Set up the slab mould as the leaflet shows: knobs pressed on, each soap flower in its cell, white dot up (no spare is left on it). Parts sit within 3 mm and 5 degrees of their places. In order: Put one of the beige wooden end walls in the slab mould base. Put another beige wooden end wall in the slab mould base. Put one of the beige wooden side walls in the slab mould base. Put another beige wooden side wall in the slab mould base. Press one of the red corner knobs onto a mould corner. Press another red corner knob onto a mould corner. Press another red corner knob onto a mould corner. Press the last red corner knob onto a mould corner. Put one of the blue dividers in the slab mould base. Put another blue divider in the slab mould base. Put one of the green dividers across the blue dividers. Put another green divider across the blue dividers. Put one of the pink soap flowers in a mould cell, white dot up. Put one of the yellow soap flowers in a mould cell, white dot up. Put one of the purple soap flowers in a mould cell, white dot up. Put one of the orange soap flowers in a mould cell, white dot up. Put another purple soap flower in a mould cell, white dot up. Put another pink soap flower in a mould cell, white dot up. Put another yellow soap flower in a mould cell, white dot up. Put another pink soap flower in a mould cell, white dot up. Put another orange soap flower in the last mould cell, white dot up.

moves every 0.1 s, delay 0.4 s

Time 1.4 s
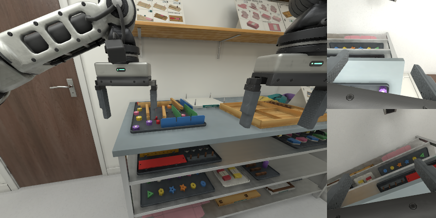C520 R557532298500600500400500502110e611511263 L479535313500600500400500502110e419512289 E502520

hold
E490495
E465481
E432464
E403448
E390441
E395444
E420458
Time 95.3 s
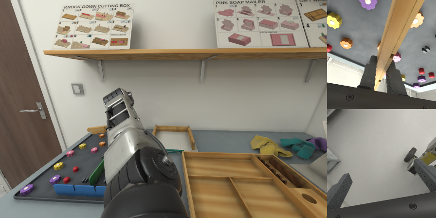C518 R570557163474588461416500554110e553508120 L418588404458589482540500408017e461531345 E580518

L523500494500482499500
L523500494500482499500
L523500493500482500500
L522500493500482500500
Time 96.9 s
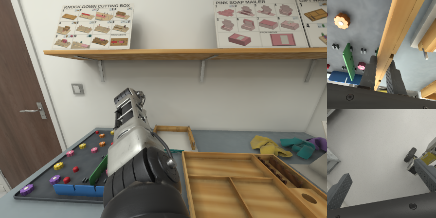C518 R570557163474588461416500554110e553508120 L459588394498589455600500495017e467529347 E580518

L523499496500482499500
L523499496500482499500
L523500496500482500500
L522500496500482500500
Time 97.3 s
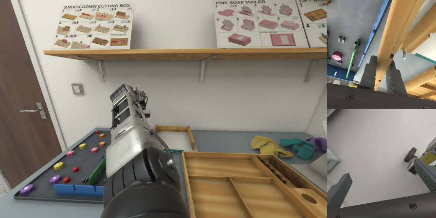C518 R570557163474588461416500554110e553508119 L469588392510589456597501523017e464525345 E580518

L522500496500481500500
L522499497500481500500
L523499497500482500500
L523499497500482499500
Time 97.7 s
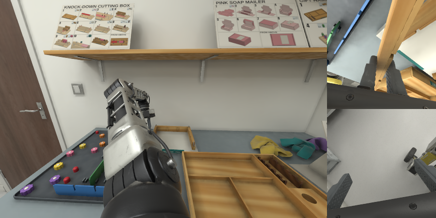C518 R570557163474588461416500554110e553508120 L479588390522589461587500549017e461521342 E580518

L522500496500482499500
L521500496500482500500
L522500497500482500500
L522499497500482500500
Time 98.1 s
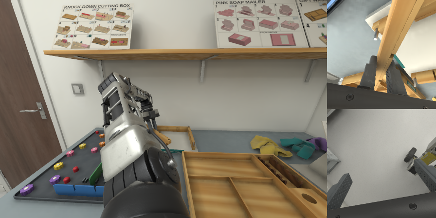C518 R570557163474588461416500554110e553508120 L489588389532589468570500571017e459516338 E580518

L522499497500482500500
L521499497500482500500e500491493
L522500497500482500500
L521501498500483500500
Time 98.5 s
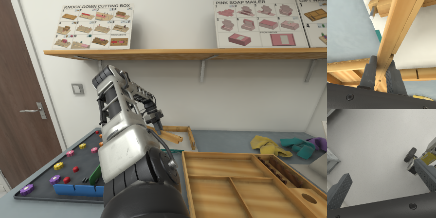C518 R570557163474588461416500554110e553508120 L499588388540589478548500588017e459510335 E580518

L518506498500485499500
L514512498500487499500
L508517499500493500500
L504517499500498500500
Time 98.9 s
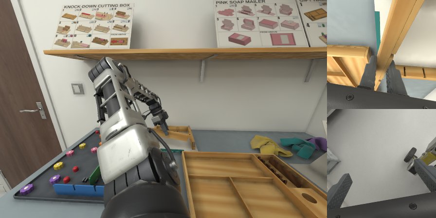C518 R570556163475588461416500554110e553508120 L508588386544589490522500598017e460505332 E580518

L501511500
hold
hold
hold
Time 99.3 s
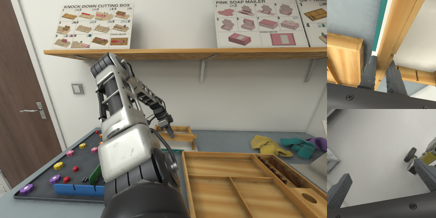C518 R570556163475588461416500554110e553508120 L514595386545589497507500600017e462506334 E580518

L499500500
L498502500500499501500
L498503500
L498504500
L499506500
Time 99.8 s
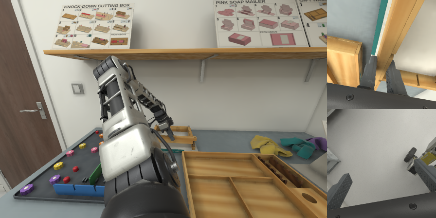C518 R570557163474588461416500554110e553508120 L514595386545589497507500600017e462506334 E580518

L500506500
L500506500
L499506500
L499505500
